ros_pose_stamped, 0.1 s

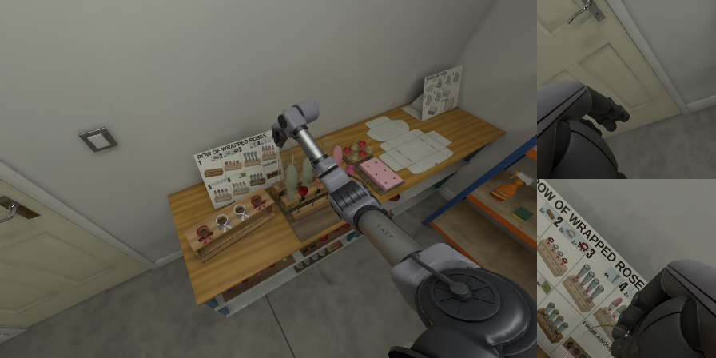R 610 -576 345, -5 1 -100, 98 -17 -5, 0, tips 15 42 124, 21 55 125, 5 51 125, -12 42 56, -28 40 52. L 476 359 253, 0 0 -100, -100 0 0, 96, tips 15 12 123, 26 -105 124, 5 -106 125, -16 -106 122, -40 -102 103. Base. Head -48 52. Camera 210 -56 944, 41 -46 -79, -74 -67 0
right_pose: {position: {x: 0.6100, y: -0.5763, z: 0.3447}, orientation: {x: -0.765, y: -0.643, z: 0.016, w: 0.017}}
right_gripper: {position: 0.0000}
right_thumb: {thumb_x: 0.0153, thumb_y: 0.0422, thumb_z: 0.1241}
right_index: {index_x: 0.0211, index_y: 0.0549, index_z: 0.1252}
right_middle: {middle_x: 0.0050, middle_y: 0.0512, middle_z: 0.1254}
right_ring: {ring_x: -0.0117, ring_y: 0.0422, ring_z: 0.0562}
right_little: {little_x: -0.0276, little_y: 0.0395, little_z: 0.0517}
left_pose: {position: {x: 0.4756, y: 0.3588, z: 0.2531}, orientation: {x: 0.707, y: -0.707, z: 0.000, w: 0.000}}
left_gripper: {position: 0.0960}
left_thumb: {thumb_x: 0.0150, thumb_y: 0.0120, thumb_z: 0.1231}
left_index: {index_x: 0.0259, index_y: -0.1054, index_z: 0.1244}
left_middle: {middle_x: 0.0050, middle_y: -0.1062, middle_z: 0.1253}
left_ring: {ring_x: -0.0161, ring_y: -0.1063, ring_z: 0.1217}
left_little: {little_x: -0.0397, little_y: -0.1020, little_z: 0.1032}
base: {forward: 0.0000, left: 0.0000, turn_left: 0.000}
head: {pan: -0.839, tilt: 0.908}

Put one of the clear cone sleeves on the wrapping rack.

right_pose: {position: {x: 0.6111, y: -0.5732, z: 0.3739}, orientation: {x: -0.765, y: -0.643, z: 0.016, w: 0.018}}
right_thumb: {thumb_x: 0.0162, thumb_y: 0.0519, thumb_z: 0.1205}
right_index: {index_x: 0.0210, index_y: 0.0507, index_z: 0.1236}
right_middle: {middle_x: 0.0050, middle_y: 0.0467, middle_z: 0.1226}
right_ring: {ring_x: -0.0116, ring_y: 0.0422, ring_z: 0.0561}
right_little: {little_x: -0.0273, little_y: 0.0392, little_z: 0.0525}
left_pose: {position: {x: 0.4757, y: 0.3588, z: 0.2532}, orientation: {x: 0.707, y: -0.707, z: 0.000, w: 0.000}}
base: {forward: 0.0001, left: 0.0002, turn_left: 0.000}
